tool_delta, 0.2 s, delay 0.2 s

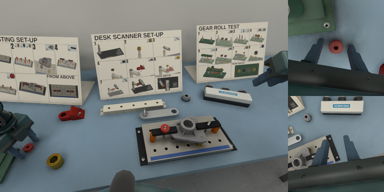R 357 248 334, 1 87 50, 100 0 -2, 34. L -411 467 245, -1 100 0, 19 0 98, 54. Base. Camera 482, 0 67 74, 100 0 0

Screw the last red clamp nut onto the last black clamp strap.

R500500500 L500501500500500500460 B500500500
